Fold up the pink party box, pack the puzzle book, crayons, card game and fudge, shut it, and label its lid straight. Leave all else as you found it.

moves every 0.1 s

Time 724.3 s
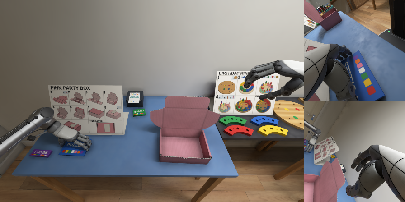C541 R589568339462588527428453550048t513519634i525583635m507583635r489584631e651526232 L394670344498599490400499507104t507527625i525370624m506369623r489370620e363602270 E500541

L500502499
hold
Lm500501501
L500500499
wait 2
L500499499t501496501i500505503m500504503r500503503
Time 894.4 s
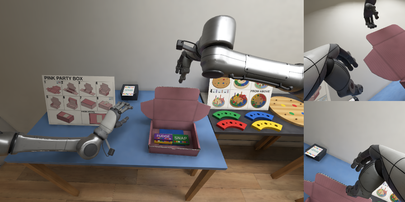C541 R532574373480597510508491599048t513519634i525583635m507583635r489584631e621553313 L471622365549543576476590464047t513481634i525417636m507418635r489417632e369582296 E500541

R500510499e499512501 Le499505501
R500508499e499510501 Le499505501
R500505499 L500500499
R500503498
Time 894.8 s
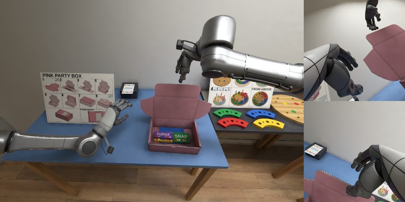C541 R532574374480597510508491599048t513519634i525583635m507583635r489584631e620553313 L471619365549543576476590464047t513481634i525417636m507418635r489417632e368580296 E500541

hold
hold
R501500499
hold
hold
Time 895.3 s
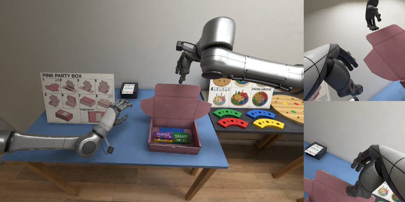C541 R532574373480597510508491599048t513519634i525583635m507583635r489584631e621553313 L471619365549543576476590464047t513481634i525417636m507418635r489417632e368580296 E500541

R500505499t500502500i500498500m500497500r500498500 Lt501496500i500504500m500503500r500503500
R500511498t501505500i500494500m500494500r500494500 Lt501492500i500507500m500506500r500507500
R501515497t501508500i500491500m500491500r500491500 Lt502490500i500510500m500509500r500509500
R501516496t502510500i500490500m500495500r500490500 Lt502489500i500510500m500510500r500510500
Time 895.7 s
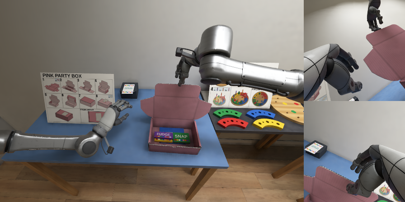C541 R532579373480597510508491599034t514525634i525576635m507575635r489577631e621556313 L471619365549543576476590464031t515472634i525426636m507425635r489425632e368580296 E500541

R500517496t501503500i500495500m500495500r500495500 Lt502489500i500511500m500511500r500511500
R500518496500501501500t500503500i500497500m500496500r500496500 Lt502489500i500507500m500511500r500511500
R500516497i500498500m500499500 Lt501496500i500507500m500505500r500506500
R500513499t501511498i499493499m500498499 Lt501496500i500505500m500505500r500505499
